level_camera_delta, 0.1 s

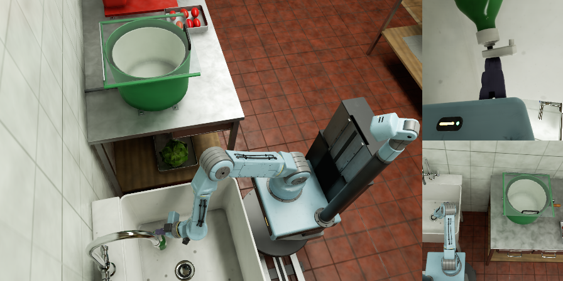R -158 1436 435, -84 54 7, -8 0 -100, 0. Base. Camera 2151, 4 85 53, 100 -5 0

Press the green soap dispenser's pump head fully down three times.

R500490500500500498500 B500500500
